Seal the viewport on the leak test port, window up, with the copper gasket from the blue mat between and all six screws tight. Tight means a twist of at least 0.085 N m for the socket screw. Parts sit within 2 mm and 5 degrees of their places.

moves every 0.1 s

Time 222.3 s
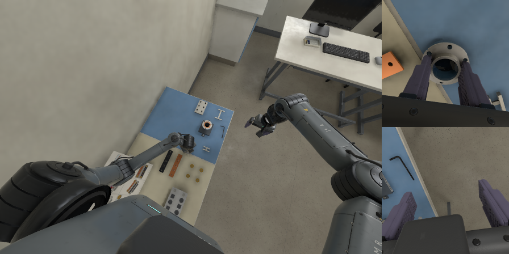C571 R594679307500600500588500453094e600577241 L497730288500600500585500552040e423650249

L501492501
L502484503
L507478508500499500500
L512474514500498500500
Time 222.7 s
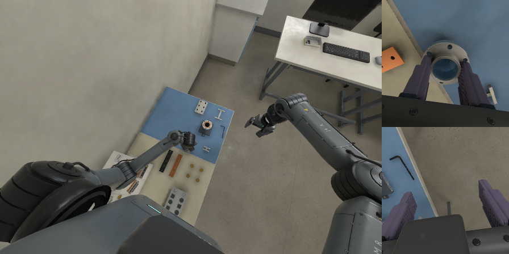C571 R594679307500600500588500453094e600577241 L498723290500600500585500553040e426651246

L519472522500498500500
L524472528500498500500
L527474532500497500500
L528477534
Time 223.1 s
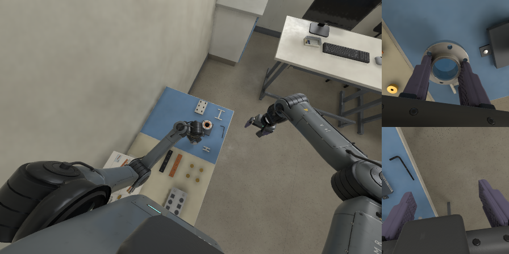C571 R594679307500600500588500453094e600577241 L509711303500600500583500556040e441650248

L529479535500498500500
L530481536500497500500
L530485536501497500500
L528488534501498500500
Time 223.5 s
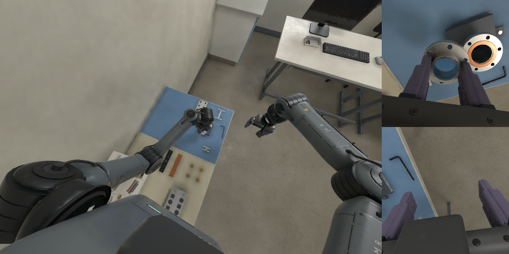C571 R594679307500600500588500453094e600577241 L522704318499600500581501559040e455645261

L524493529
L520498524500498499500
L513503517
L507507510
